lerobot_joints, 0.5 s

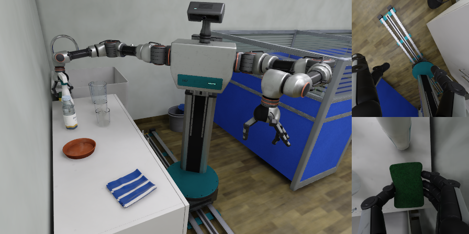R joints 93 113 -100 69 105 -78 7, 177 -886 91, 22 10 -97, 60 -80 5, 49, tips 0 -36 145, 23 31 146, 0 31 147, -23 31 147. L joints 102 48 -100 86 -82 90 -54, 581 296 207, 0 0 -100, 0 -100 0, 91, tips 0 56 145, 23 -98 133, 0 -53 147, -23 -102 129. Torso joints 687. Base. Camera 1373 103 663, -88 -16 -46, -21 98 5
{"right_j1.pos": 93.2, "right_j2.pos": 112.6, "right_j3.pos": -100.3, "right_j4.pos": 68.9, "right_j5.pos": 104.9, "right_j6.pos": -78.0, "right_j7.pos": 6.9, "right_grip.pos": 39, "right_thumb_x.pos": 0.0, "right_thumb_y.pos": -35.5, "right_thumb_z.pos": 145.0, "right_index_x.pos": 23.0, "right_index_y.pos": 30.8, "right_index_z.pos": 146.4, "right_middle_x.pos": 0.0, "right_middle_y.pos": 31.1, "right_middle_z.pos": 146.9, "right_ring_x.pos": -23.0, "right_ring_y.pos": 30.7, "right_ring_z.pos": 146.6, "left_j1.pos": 102.2, "left_j2.pos": 48.4, "left_j3.pos": -100.0, "left_j4.pos": 85.5, "left_j5.pos": -81.9, "left_j6.pos": 89.8, "left_j7.pos": -53.7, "left_grip.pos": 73, "left_thumb_x.pos": 0.0, "left_thumb_y.pos": 55.7, "left_thumb_z.pos": 145.1, "left_index_x.pos": 23.0, "left_index_y.pos": -97.7, "left_index_z.pos": 133.4, "left_middle_x.pos": 0.0, "left_middle_y.pos": -53.5, "left_middle_z.pos": 146.7, "left_ring_x.pos": -23.0, "left_ring_y.pos": -102.2, "left_ring_z.pos": 129.4, "t1.pos": 686.9, "forward.pos": 0.0, "left.pos": 0.0, "turn_left.pos": 0.0}

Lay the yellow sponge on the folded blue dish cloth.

{"right_j1.pos": 91.6, "right_j2.pos": 115.8, "right_j3.pos": -95.7, "right_j4.pos": 72.7, "right_j5.pos": 104.0, "right_j6.pos": -80.8, "right_j7.pos": 8.2, "right_grip.pos": 29, "right_thumb_x.pos": 0.0, "right_thumb_y.pos": -33.6, "right_thumb_z.pos": 145.2, "right_index_x.pos": 23.0, "right_index_y.pos": 29.2, "right_index_z.pos": 146.2, "right_middle_x.pos": 0.0, "right_middle_y.pos": 28.4, "right_middle_z.pos": 146.5, "right_ring_x.pos": -23.0, "right_ring_y.pos": 29.4, "right_ring_z.pos": 146.4, "left_j1.pos": 102.3, "left_j2.pos": 48.6, "left_j3.pos": -100.0, "left_j4.pos": 85.8, "left_j5.pos": -81.9, "left_j6.pos": 89.7, "left_j7.pos": -53.6, "left_grip.pos": 73, "left_thumb_x.pos": 0.0, "left_thumb_y.pos": 55.6, "left_thumb_z.pos": 145.2, "left_index_x.pos": 23.0, "left_index_y.pos": -101.9, "left_index_z.pos": 129.4, "left_middle_x.pos": 0.0, "left_middle_y.pos": -53.8, "left_middle_z.pos": 146.7, "left_ring_x.pos": -23.0, "left_ring_y.pos": -101.8, "left_ring_z.pos": 129.5, "t1.pos": 687.0, "forward.pos": 0.0, "left.pos": 0.0, "turn_left.pos": 0.0}
